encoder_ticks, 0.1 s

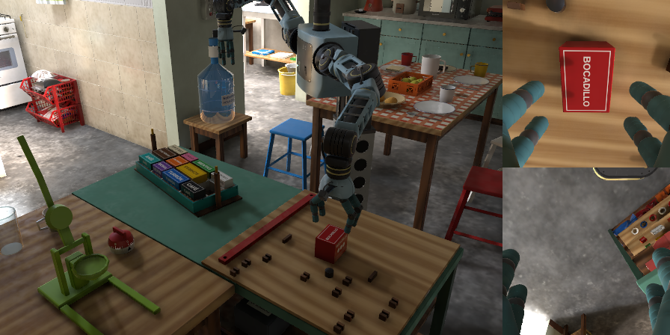R joints -14 129 30 118 -52 82 130, 385 -260 305, 0 0 -100, 0 100 0, 112, tips 19 -66 131, 19 66 131, -19 66 131, -19 -66 131. L joints 31 96 -56 45 -69 77 -97, 248 760 111, 0 0 -100, 70 -71 0, 73, tips 19 45 131, 19 -44 131, -19 -44 131, -19 44 131. Torso joints 732. Base. Camera 634 1721 779, -15 -88 -45, -98 18 -2
1890,3513,2386,3393,1461,2980,3531,112,19,-66,131,19,66,131,-19,66,131,-19,-66,131,2406,3139,1412,2564,1265,2922,945,73,19,45,131,19,-44,131,-19,-44,131,-19,44,131,732,0,0,2048

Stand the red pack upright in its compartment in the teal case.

1889,3513,2386,3393,1461,2979,3532,112,19,-66,131,19,66,131,-19,66,131,-19,-66,131,2391,3119,1384,2555,1290,2881,939,73,19,45,131,19,-44,131,-19,-45,131,-19,44,131,732,0,0,2048
